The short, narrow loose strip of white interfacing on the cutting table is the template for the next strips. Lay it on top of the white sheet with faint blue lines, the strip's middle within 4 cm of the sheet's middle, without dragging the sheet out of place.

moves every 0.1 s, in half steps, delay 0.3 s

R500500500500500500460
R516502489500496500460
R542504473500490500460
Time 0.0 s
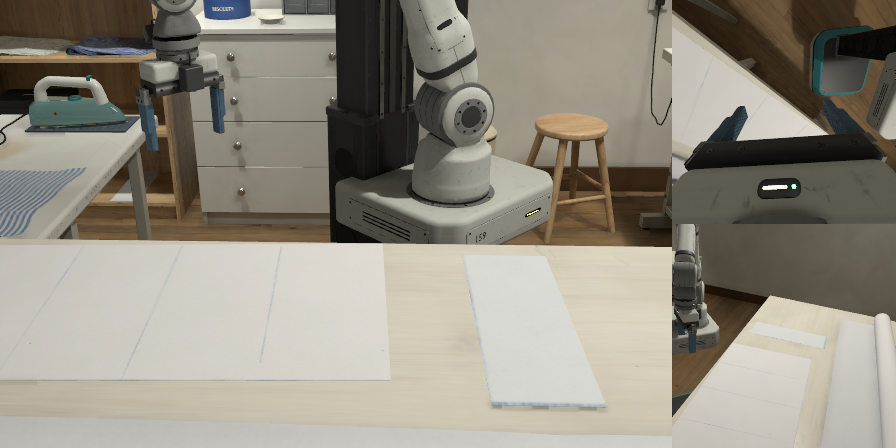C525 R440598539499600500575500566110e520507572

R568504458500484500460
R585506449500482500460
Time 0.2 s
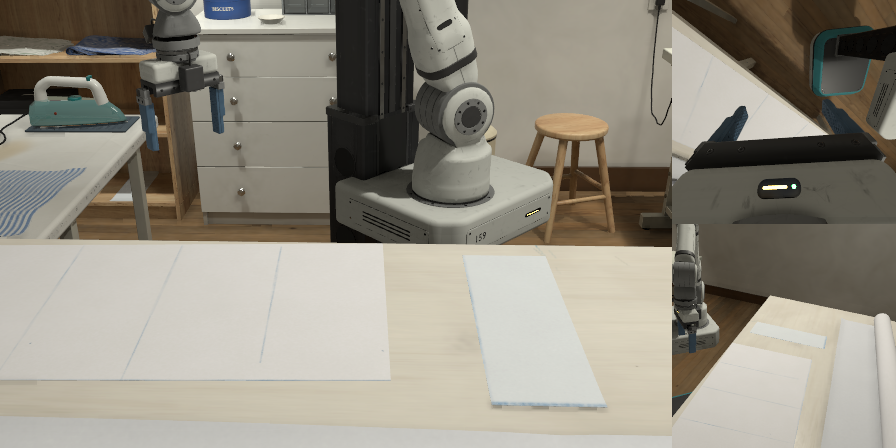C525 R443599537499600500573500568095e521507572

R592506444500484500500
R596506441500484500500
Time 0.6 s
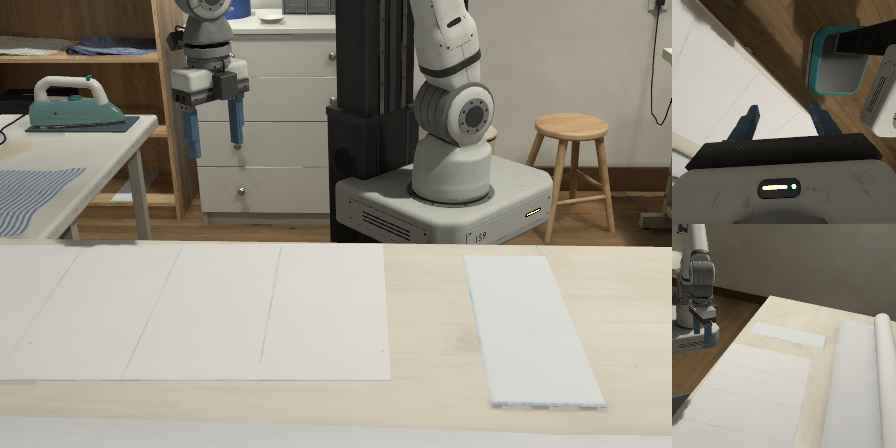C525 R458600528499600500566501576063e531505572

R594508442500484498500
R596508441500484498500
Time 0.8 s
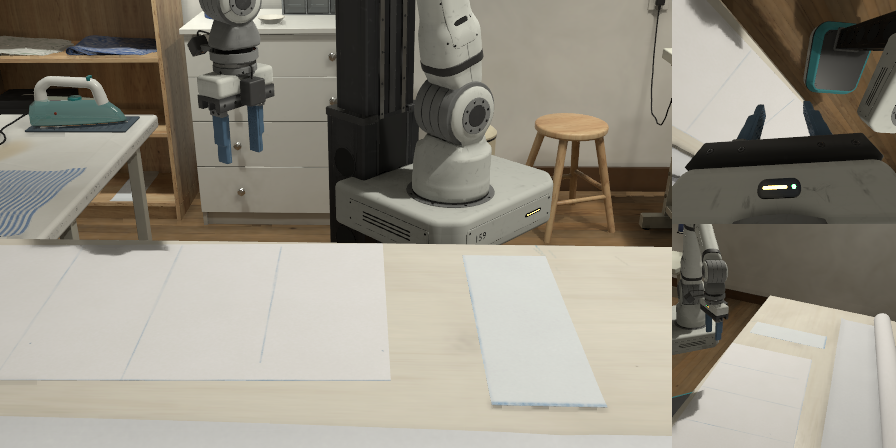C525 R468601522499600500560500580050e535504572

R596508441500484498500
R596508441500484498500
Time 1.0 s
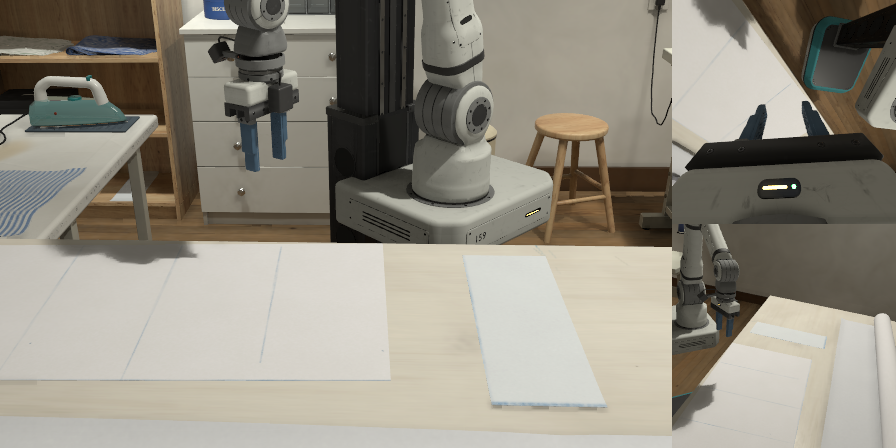C525 R481602514499600501554500584050e539503573

R594508442498482498500
R594508442498482498500
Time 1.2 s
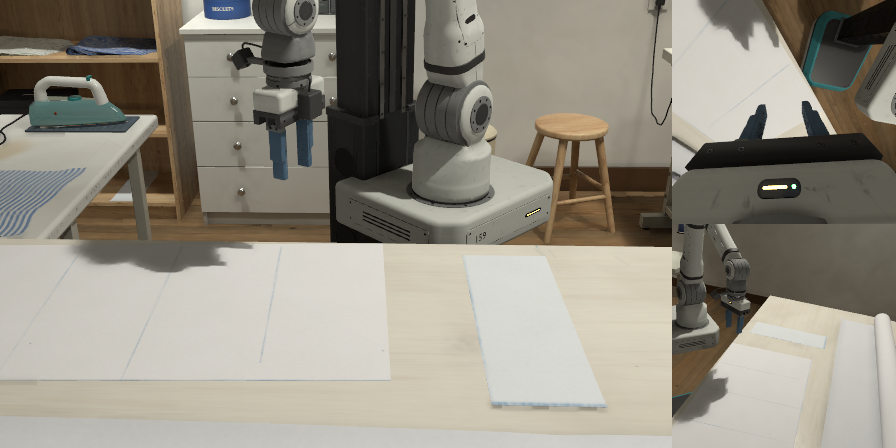C525 R489603509499600501550500586050e542503572

R596508441500484498500
R596508441500484498500
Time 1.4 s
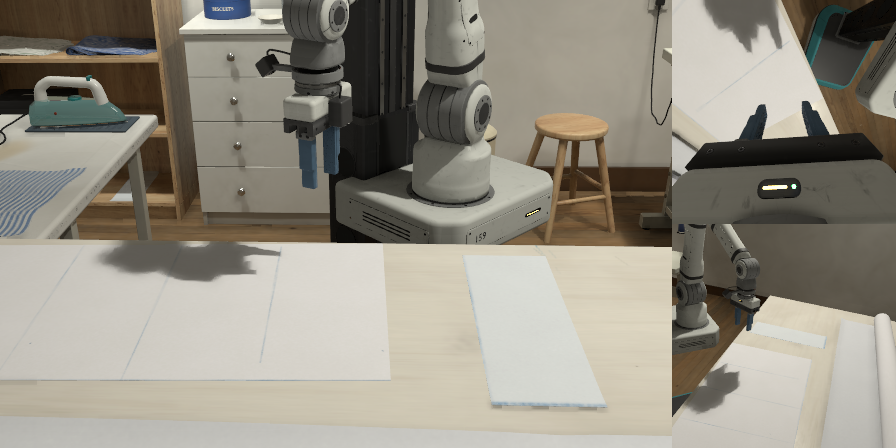C525 R499604503499600500545500590050e543503572

R595510439500484498500
R596510441500482498500
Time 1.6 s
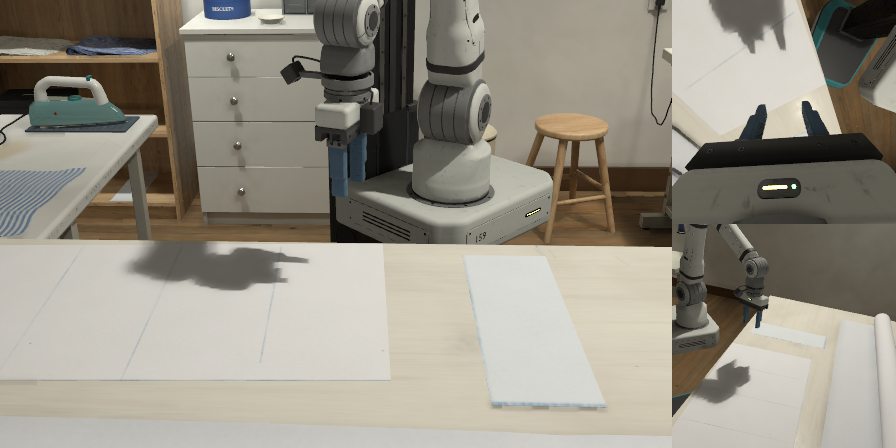C525 R511605496499600500538500593050e545503570

R595510439500482498500
R593512440498484498500
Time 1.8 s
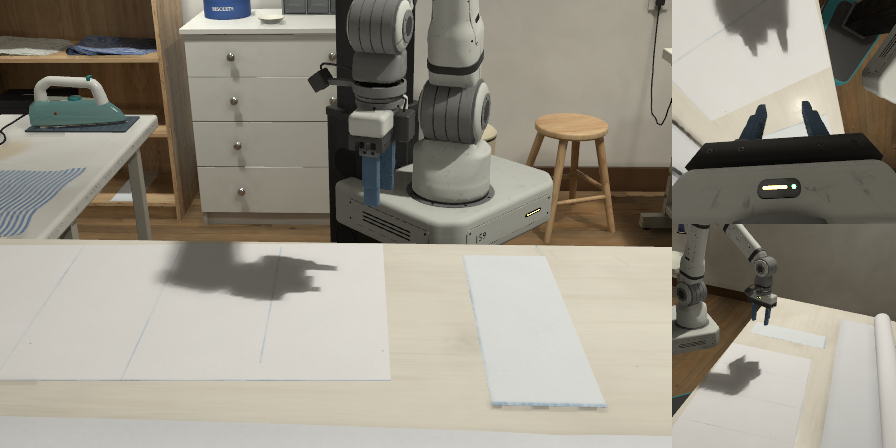C525 R519606491500600500533500594050e546503567

R594520442498484498500
R592528442500484498500
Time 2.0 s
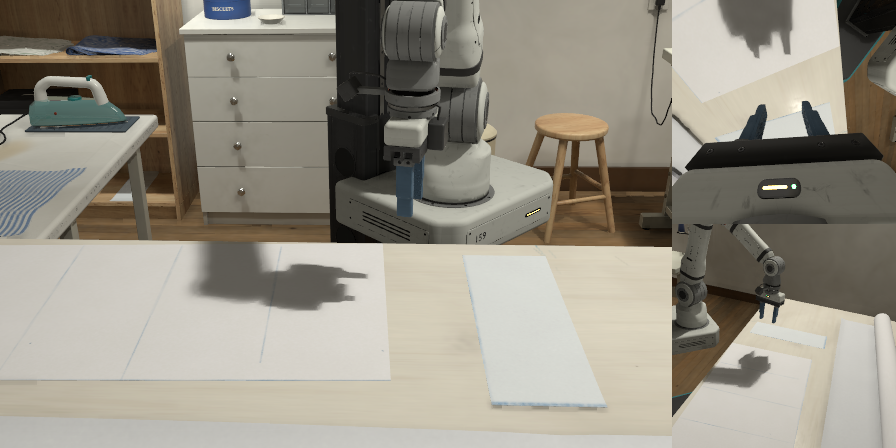C525 R529607485500600501527499596050e547504563

R586538445500484500500
R579550450500482500500
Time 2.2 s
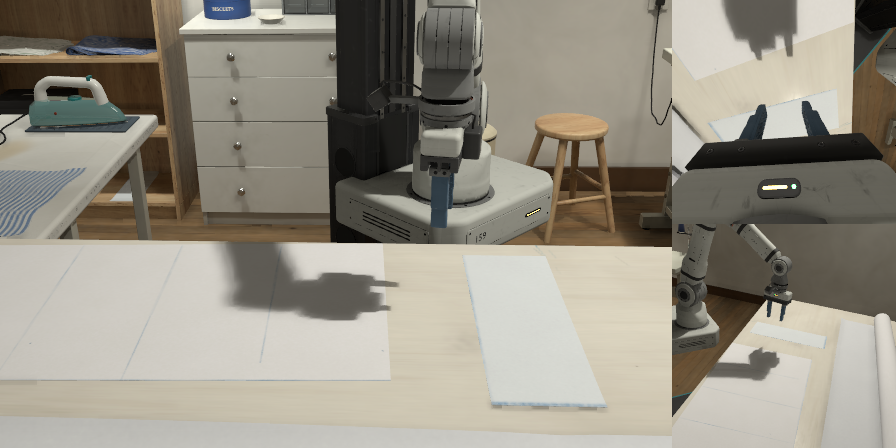C525 R539608479500600500521500598050e549505559

R564560461500484498500
R544564472500488498500
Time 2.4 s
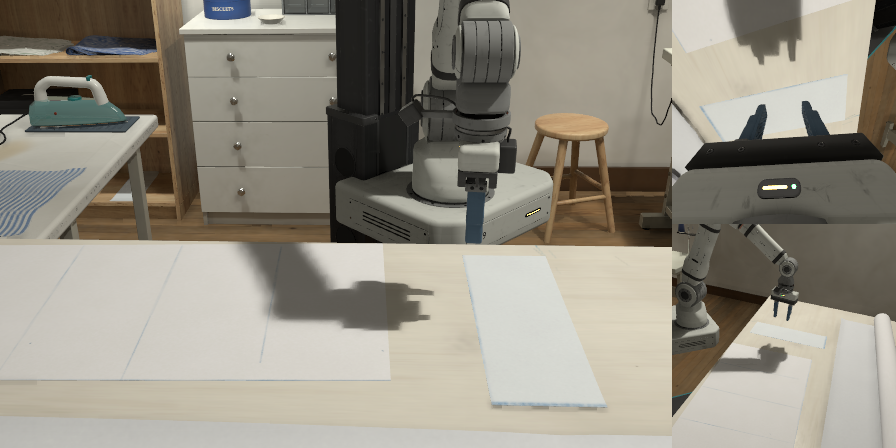C525 R549612473499600500515500599050e551507552

R523560482498492498500
R511550492
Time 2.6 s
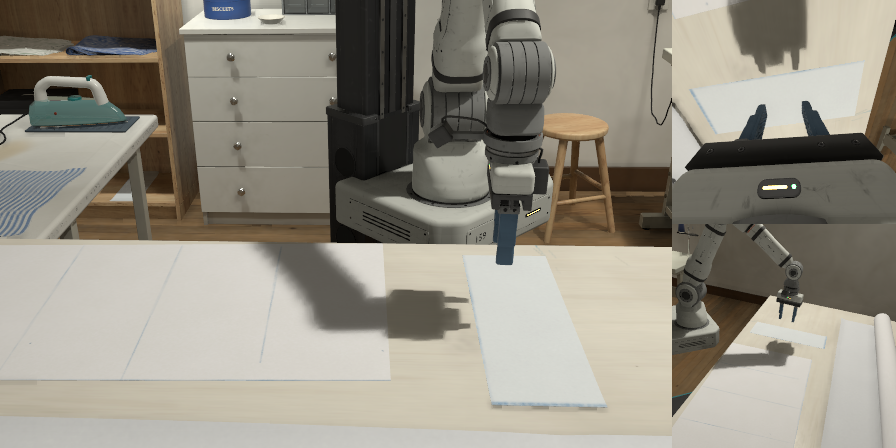C525 R556618469499600501509499600050e554509546

R506532497
hold
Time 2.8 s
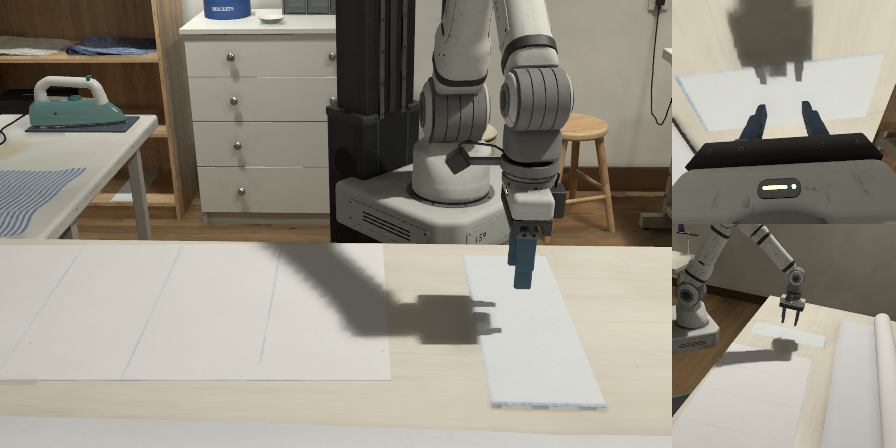C525 R559625467500600500506500600050e555512541

hold
hold
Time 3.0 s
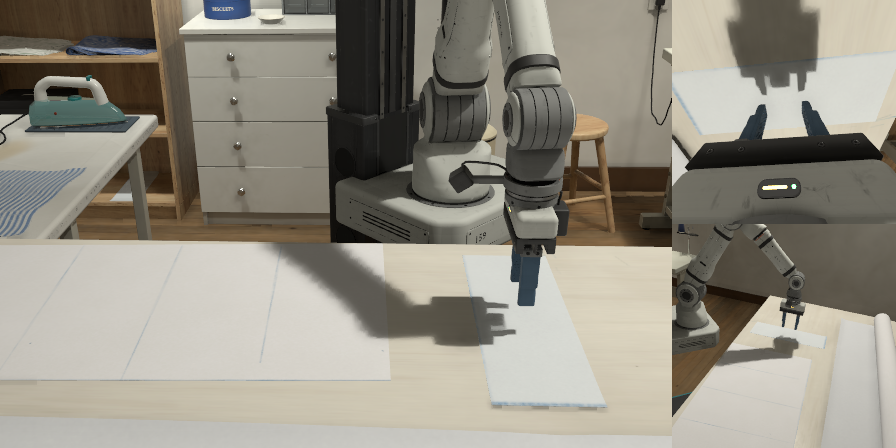C525 R559629466500600500505500600050e555513539

hold
R500502500
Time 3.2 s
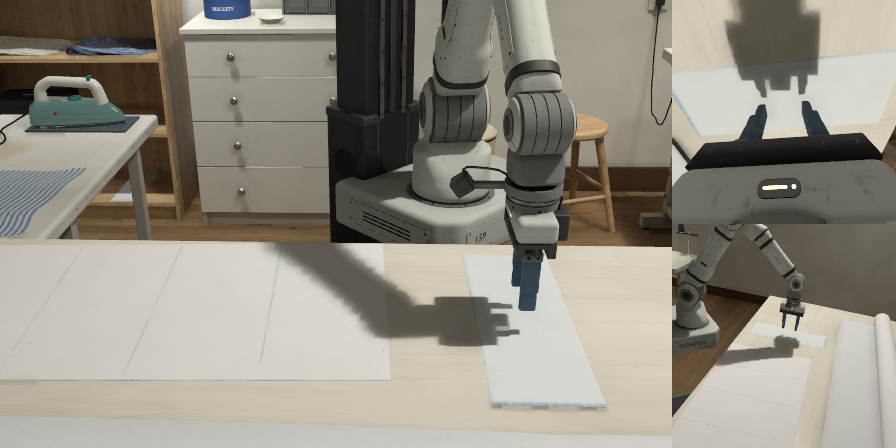C525 R560629466500600500505500600050e555513538

R500506500
R500510498
R499510496
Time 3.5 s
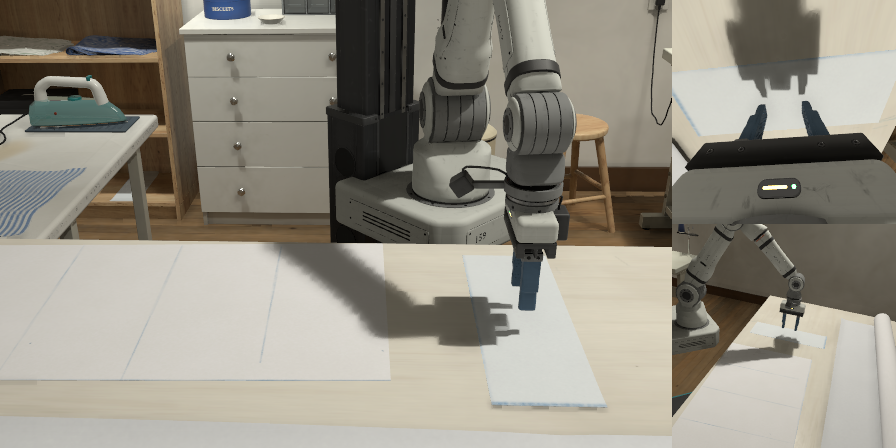C525 R560629466500600500505500600050e555513538

R499510496
R500510498
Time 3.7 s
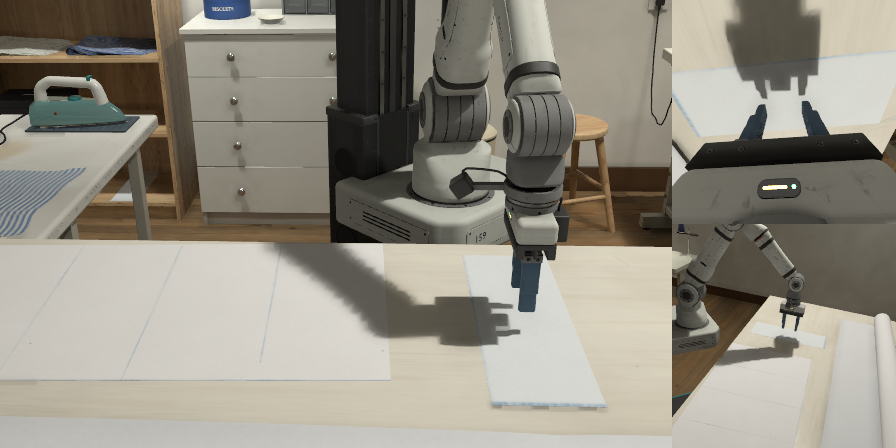C525 R559631466500600500505500600050e555513538

R500512500
R500512500
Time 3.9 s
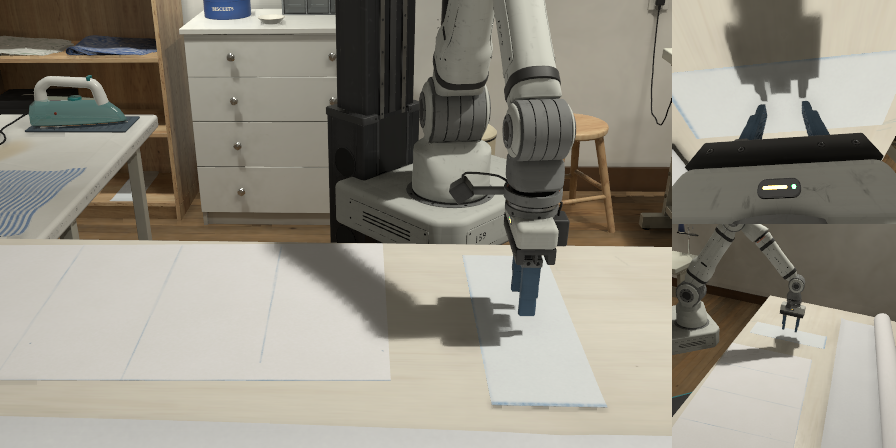C525 R559631466500600500505500600050e555514537

R500510500
R500510500
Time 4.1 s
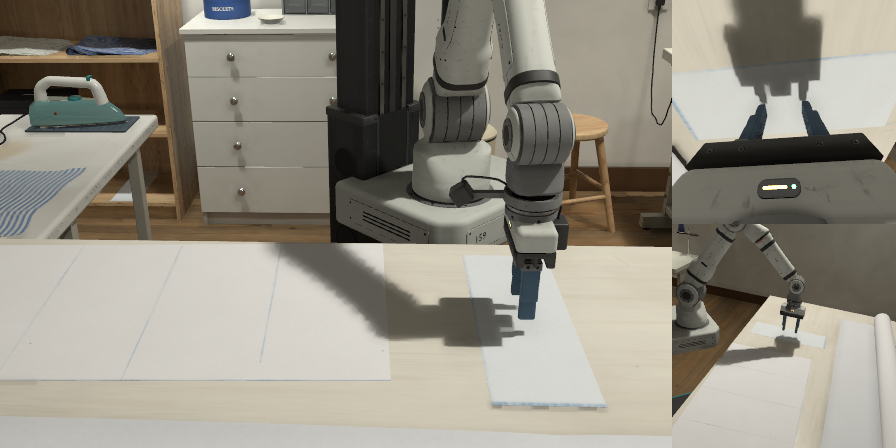C525 R559633466500600500505500600050e555514536

R500512500
R500512500
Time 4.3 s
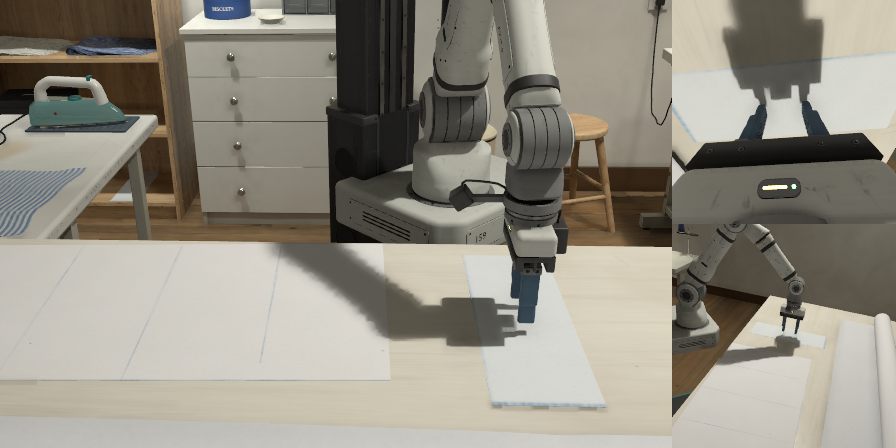C525 R559634466500600500505500600050e555515535

R500510500
R500510500
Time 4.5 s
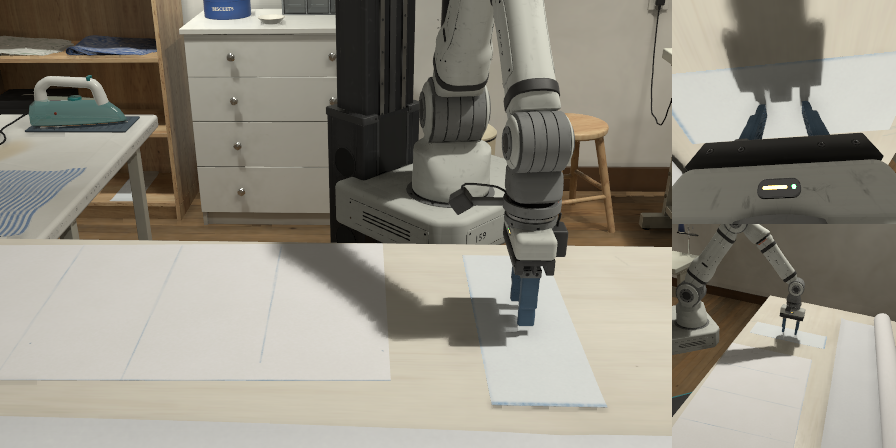C525 R559636466500600500505500600050e555515534

R500510500
R500512500
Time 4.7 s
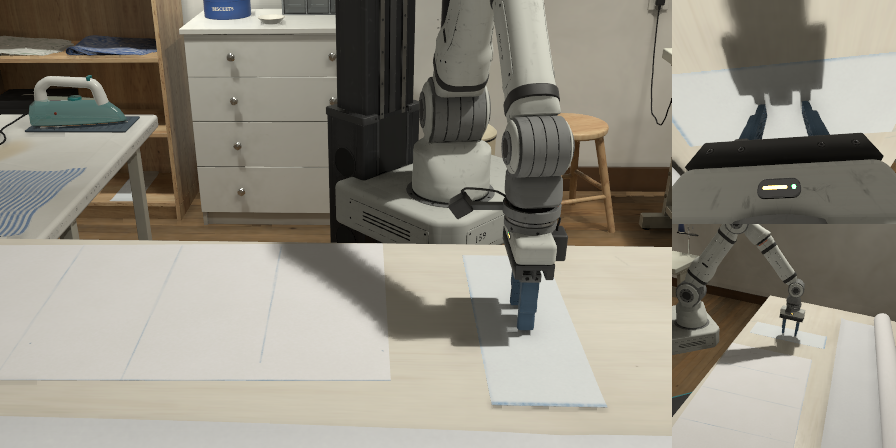C525 R559637466500600500505500600050e555516534

R500500500
hold
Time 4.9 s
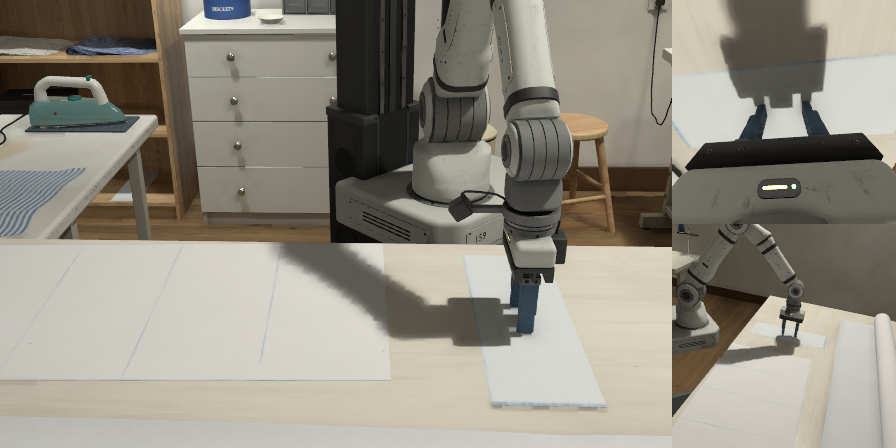C525 R559637465500600499505501600050e555516533

hold
hold
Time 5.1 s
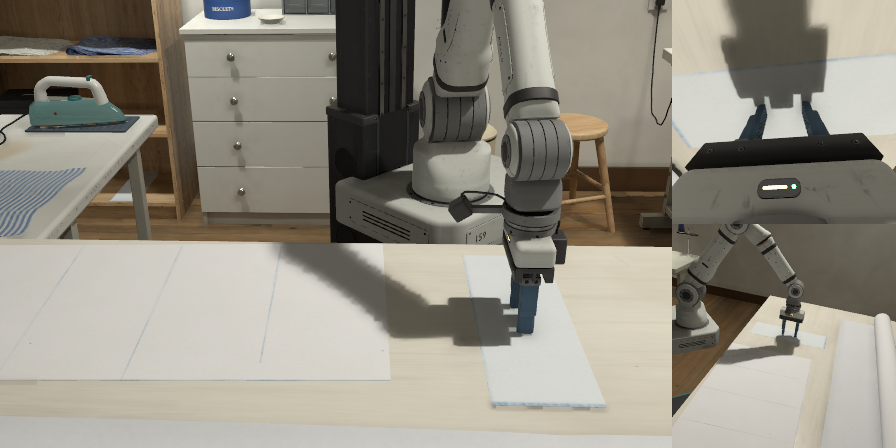C525 R559637466500600500505500600050e555516533

hold
hold
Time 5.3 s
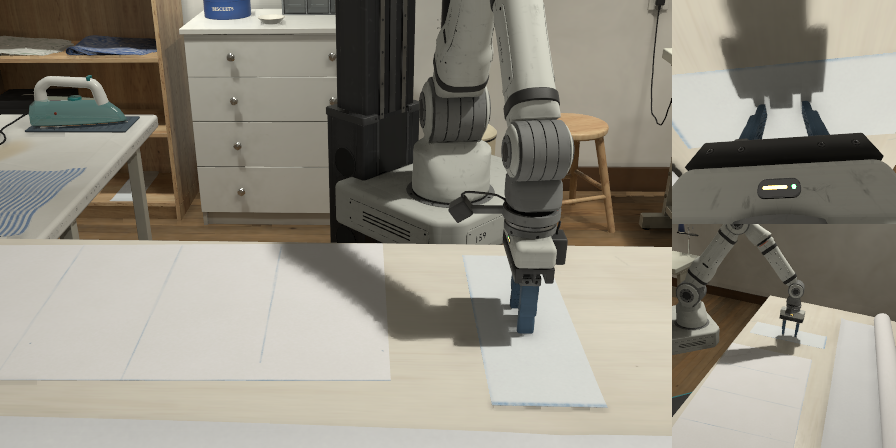C525 R559637465500600500505500600050e555516533

R500502500
R500504500
hold
R500504500502500500500
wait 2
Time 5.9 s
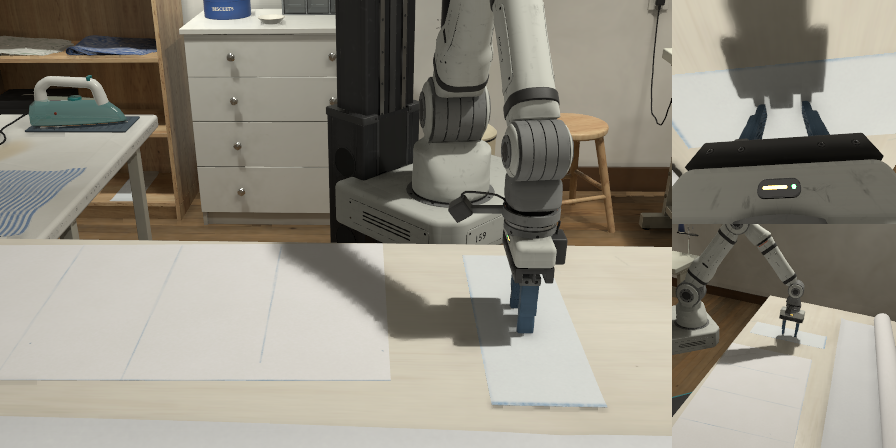C525 R559637465500600499505501600050e555516533

hold
hold
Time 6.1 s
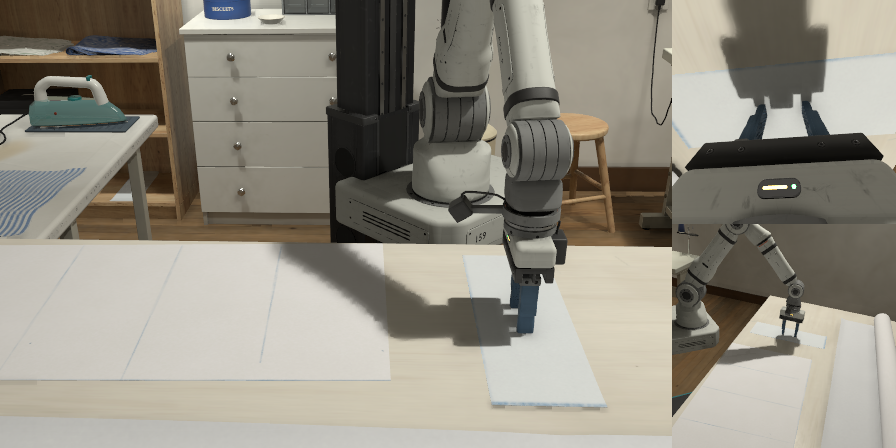C525 R559637465500600500505500600050e555516533

R500506500
hold
R500506500502500500490
R500506500502500500490
R500508500502500500490
R500506502502500500490
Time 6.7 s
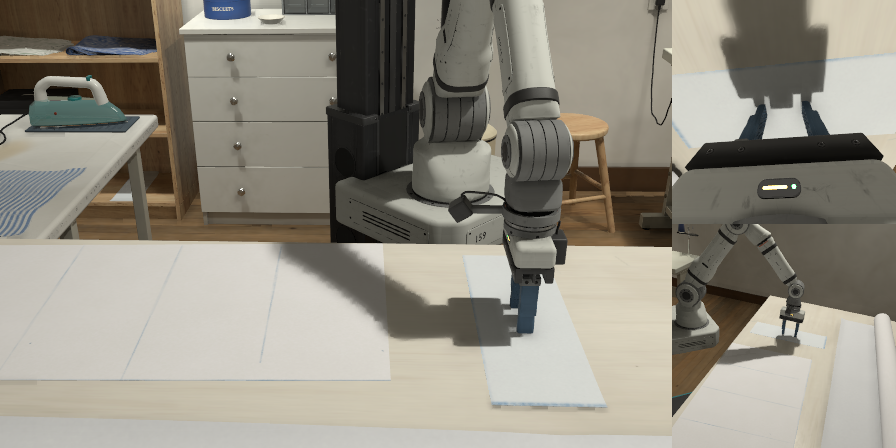C525 R559637465500600500505500600049e555516533

R501506504502500500490
R500506502502500500490
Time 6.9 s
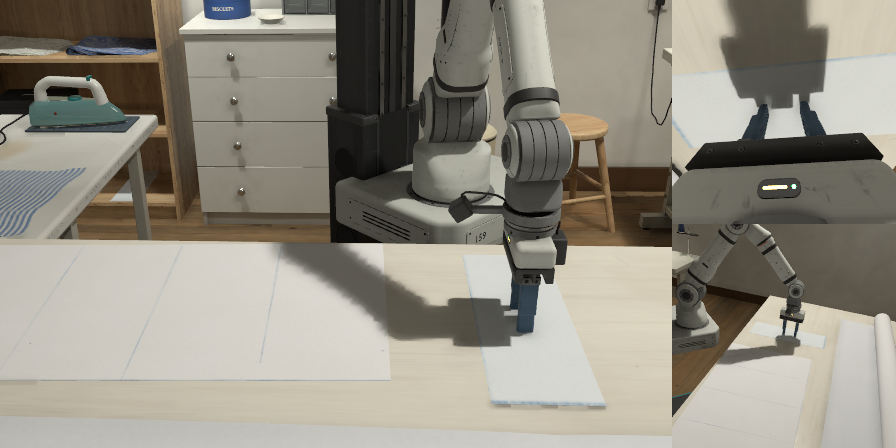C525 R559637465500600499505501600040e555516533

R500508502502500500490
R500506502502500500490
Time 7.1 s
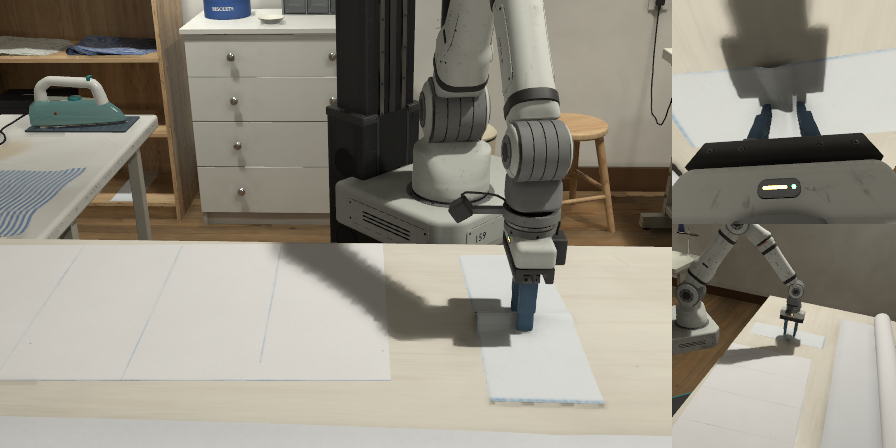C525 R559637465500600499505500600030e555516533

R500506502502500500490
R500508502500500500493
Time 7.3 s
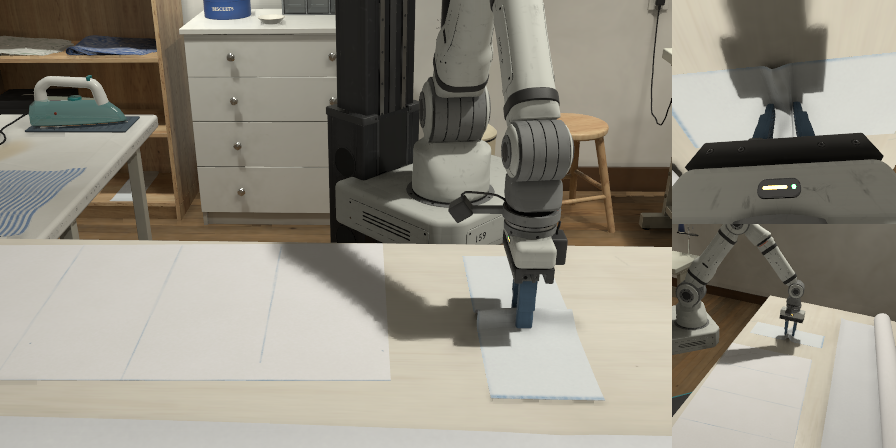C525 R560637465500600500505500600021e555516533

R498508502500500500494
R499506504
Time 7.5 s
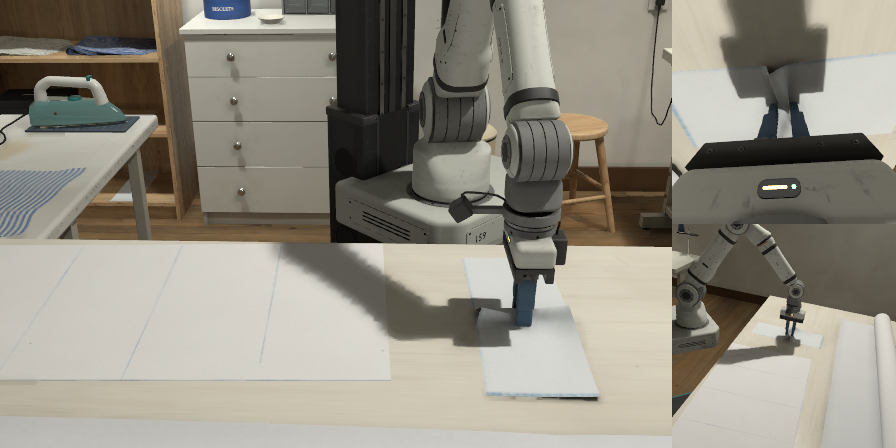C525 R560637465500600500505500600012e555516533

R500506502
R500506502502500502495
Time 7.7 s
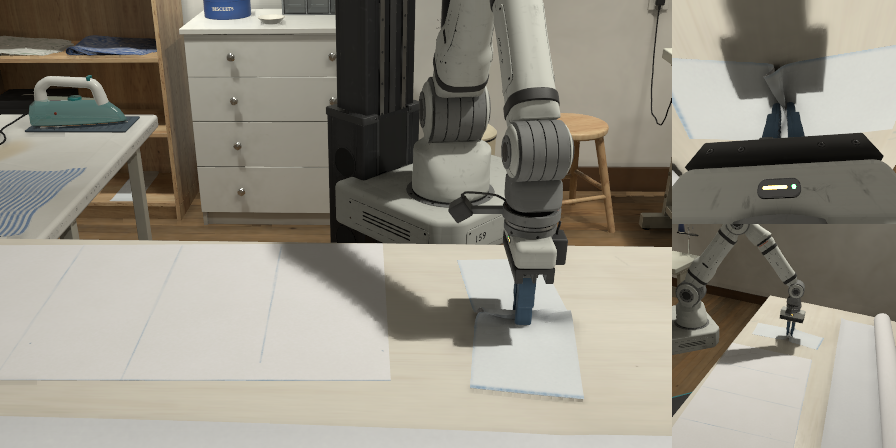C525 R560637465500600499505501600003e555516533

hold
hold
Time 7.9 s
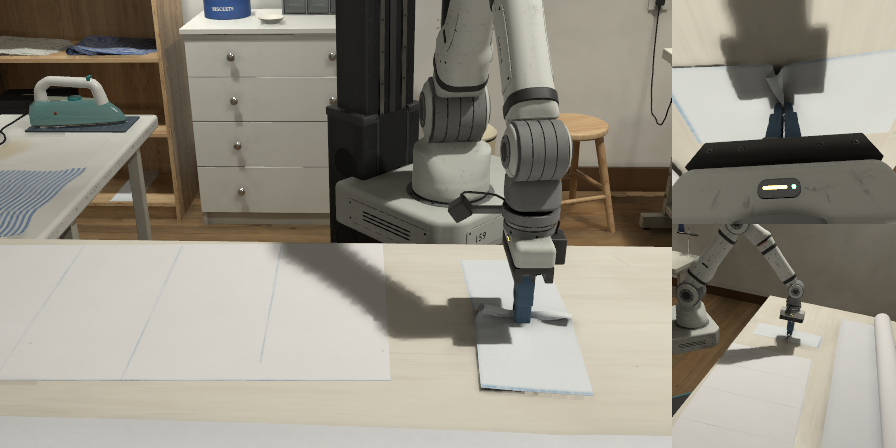C525 R559637465501600499506501600002e555516533

hold
hold
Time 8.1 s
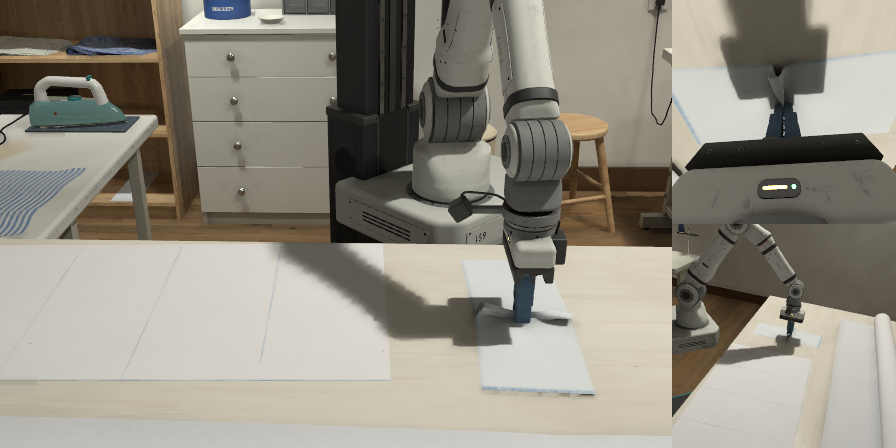C525 R559637465500600500506500600002e555516533

R500476500
R500450500
R500424500
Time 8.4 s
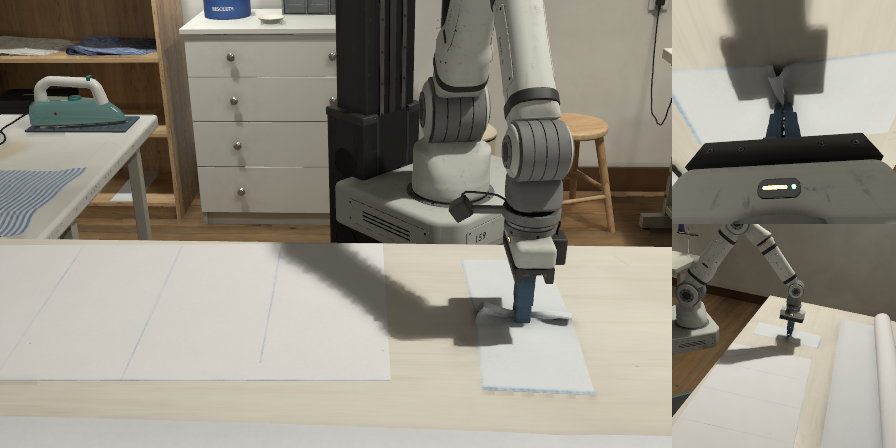C525 R559637465500600500506500600002e555516533

R500410502
R500400500
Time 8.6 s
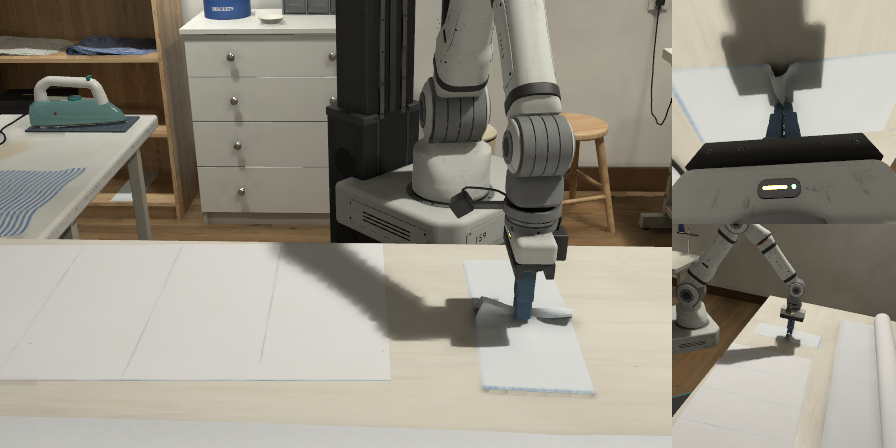C525 R559632465500600500506500600002e555514536

R498398500
R492400499
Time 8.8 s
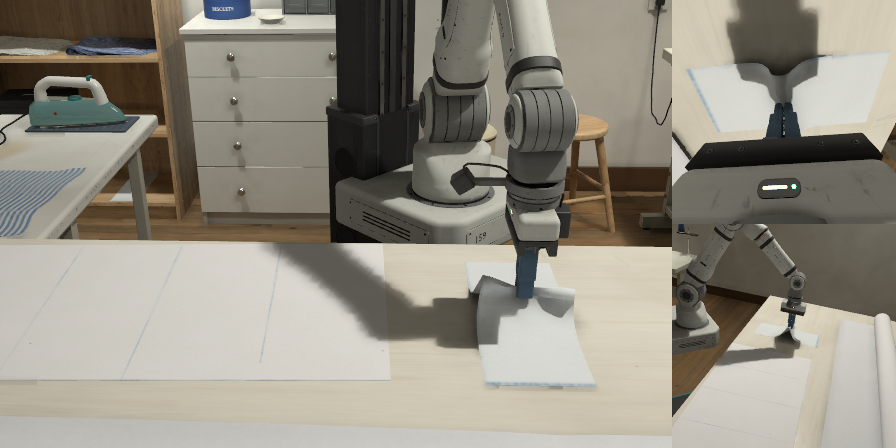C525 R559623465500600500506500600002e555512541

R484404501
R478416504
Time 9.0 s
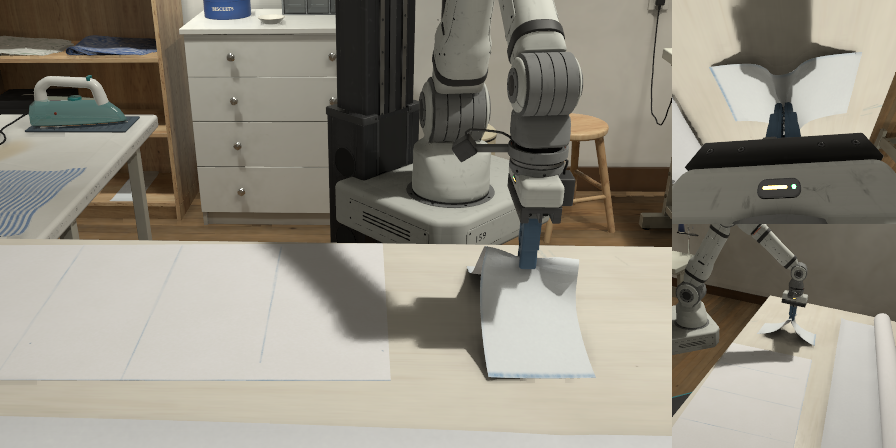C525 R559609465500600500506500600002e555509547

R476430504
R484460501
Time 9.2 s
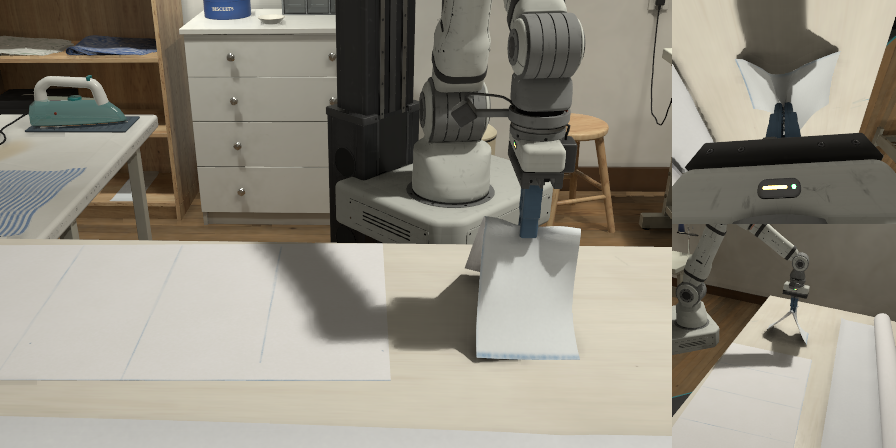C525 R557599466500600500506500600002e554507551

hold
R500500498
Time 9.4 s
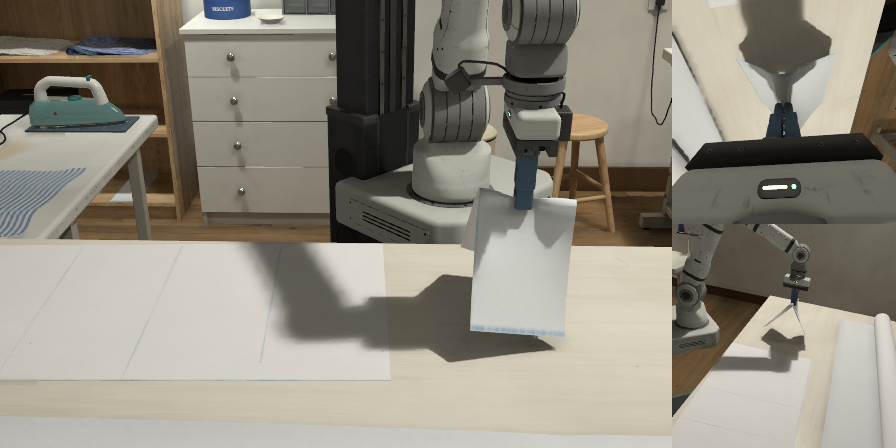C525 R555592466500600500506500600002e553506554

hold
hold
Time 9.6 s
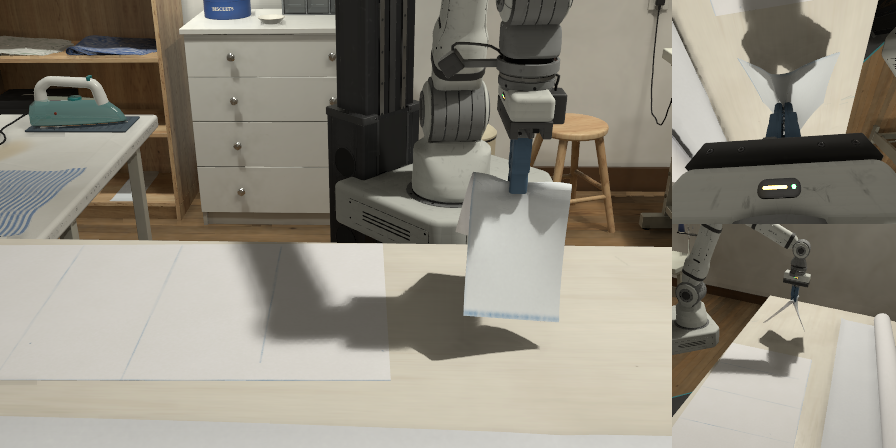C525 R554592466500600500506500600002e553506554

hold
hold
hold
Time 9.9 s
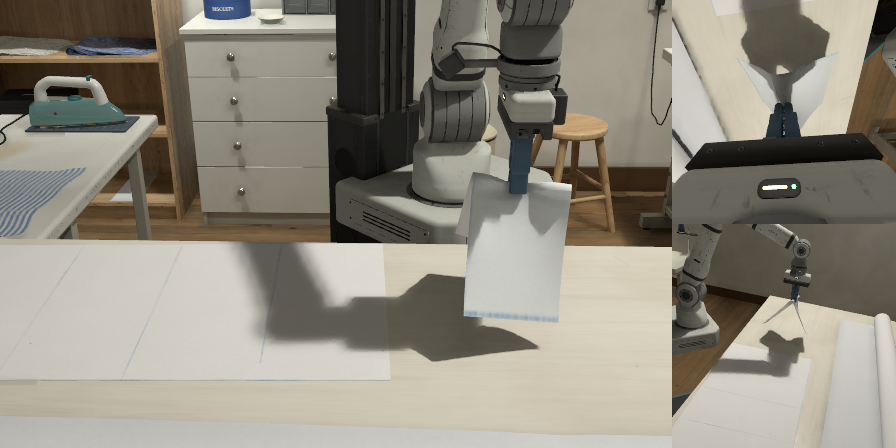C525 R554592466500600500506500600002e553506554

R494500501
R470498505
R439496508500500498500
R411496511
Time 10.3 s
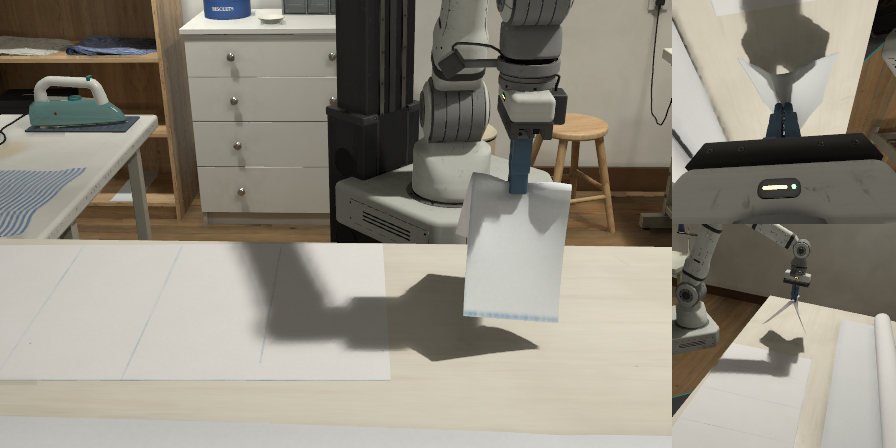C525 R554592466500600500506500600002e553506554

R397496513
R391496514
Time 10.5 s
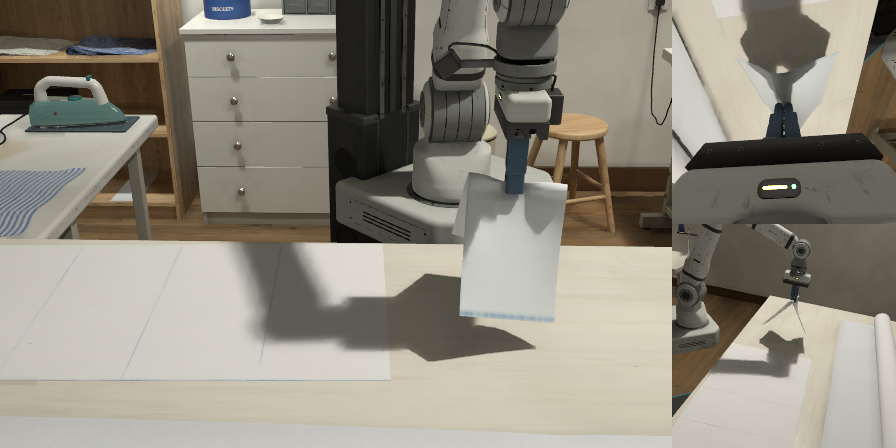C525 R548591467500600500506500600002e551506555

R389496515500498502500
R389496515
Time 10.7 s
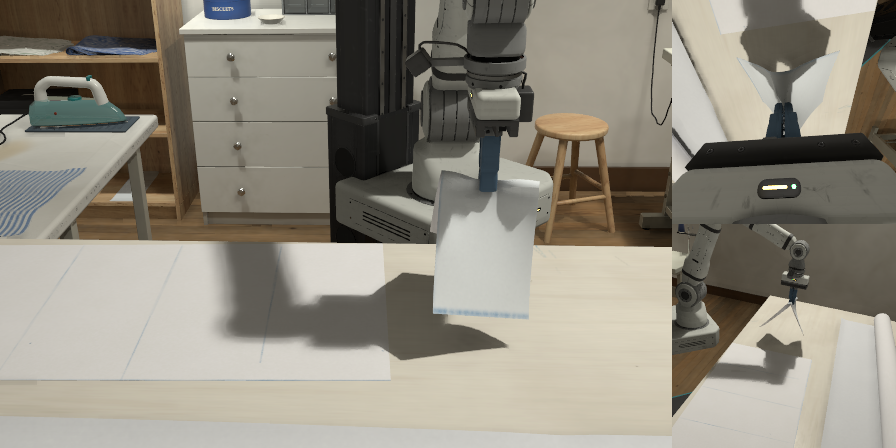C525 R537591468501600500506500600002e548506556

R391496512
R391496512
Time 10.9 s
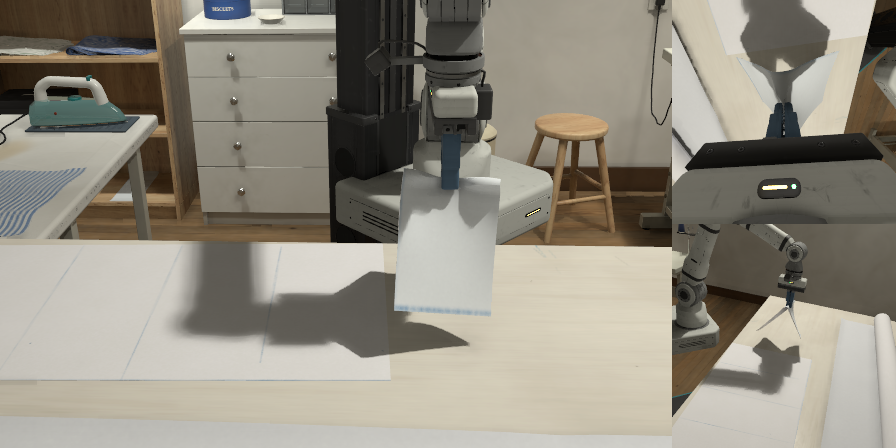C525 R528591469501600500506500600002e545506556

R389496513
R389496515500498500500
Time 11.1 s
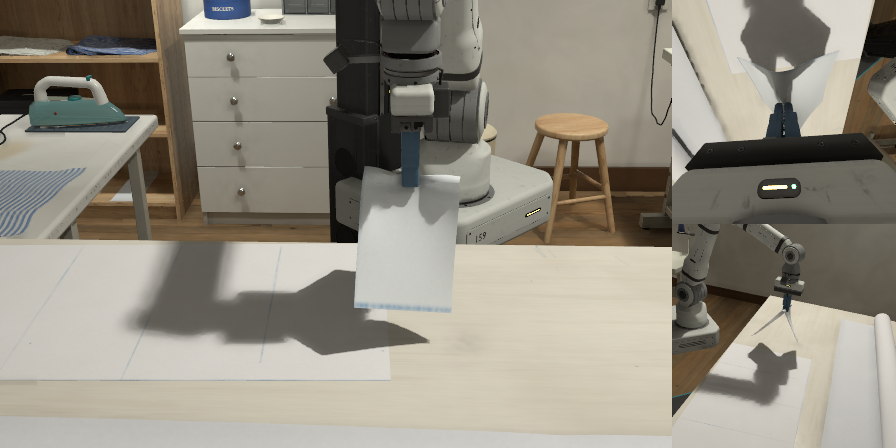C525 R514590471501600500505500600002e542507555

R391496514
R391496514
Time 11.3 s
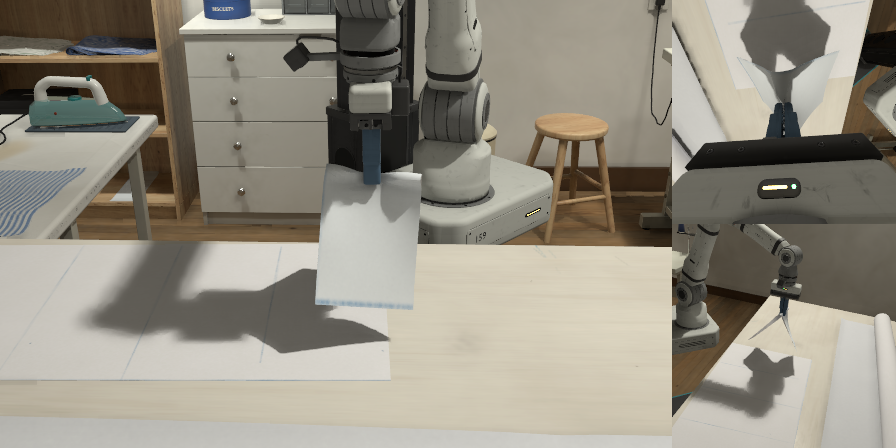C525 R502590472501600500505500600002e538508553

R391496514
R389496515
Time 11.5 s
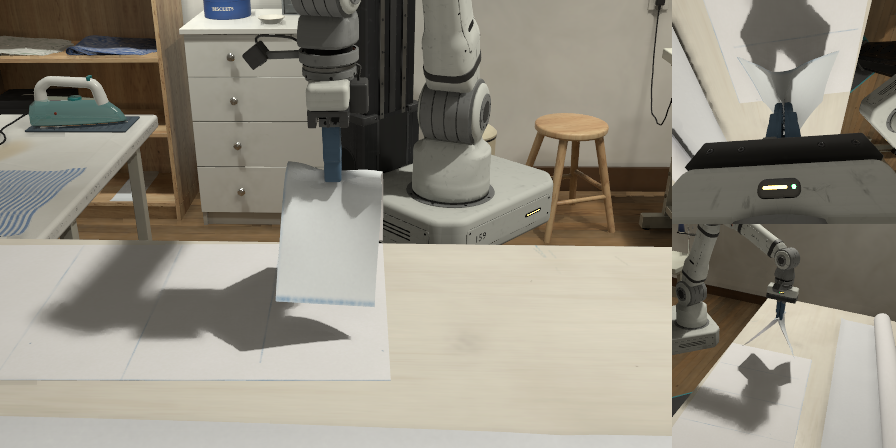C525 R490589474501600500504500600002e533509552

R389496515498498502500
R391496514
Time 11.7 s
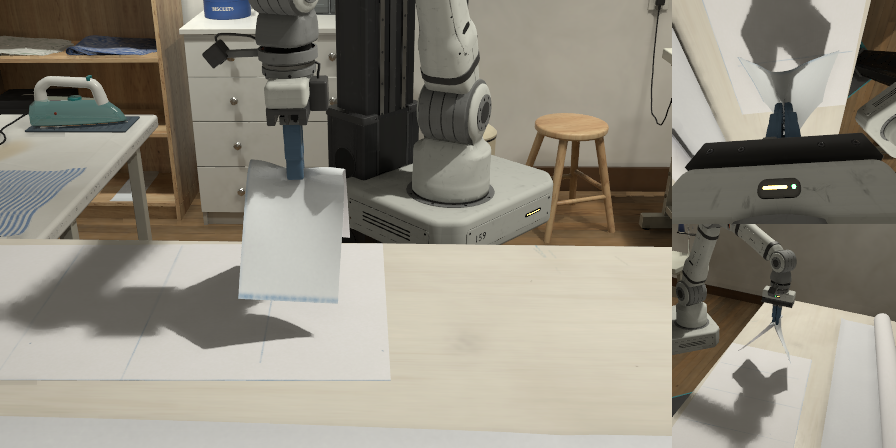C525 R478589475501600500504500600002e528511550

R393496514
R394502512
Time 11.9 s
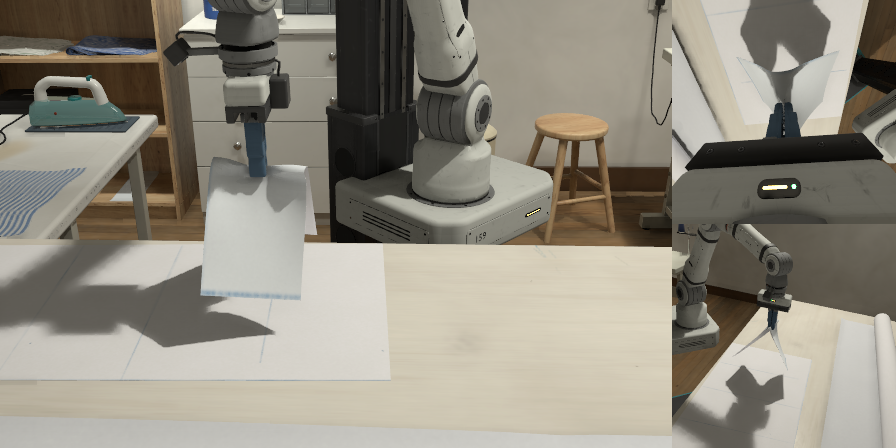C525 R466588477501600500503500600002e522513548

R401510513
R421528511
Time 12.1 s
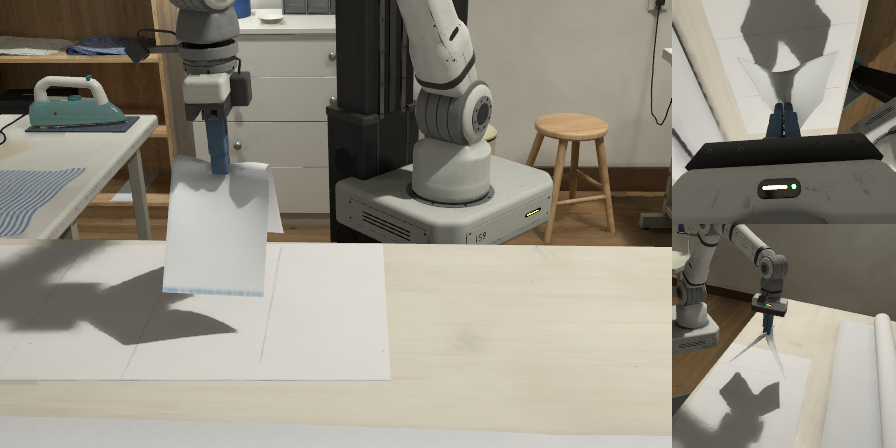C525 R458588478501600500503500600002e516517546

R442546508
R468560503
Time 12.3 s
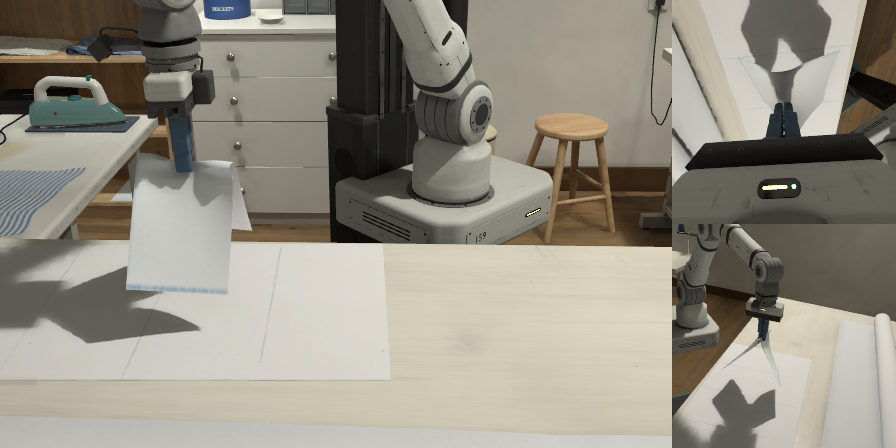C525 R446588479501600500503500600002e509521544

R486566500
R498566500
